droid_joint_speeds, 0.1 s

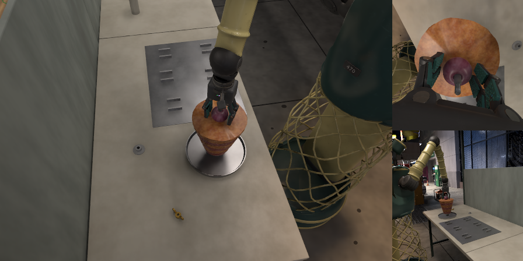R joints 146 2 13 125 -23 -23 -8, 592 -134 252, 0 0 -100, 62 -79 0, 69. Torso joints 713. Base. Camera 939 328 966, -28 -50 -82, -87 49 0

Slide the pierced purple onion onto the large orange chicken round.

[0.00, 0.00, 0.00, 0.00, 0.00, 0.00, 0.00, 0.31, 0.000, 0.000, 0.000, 0.00]
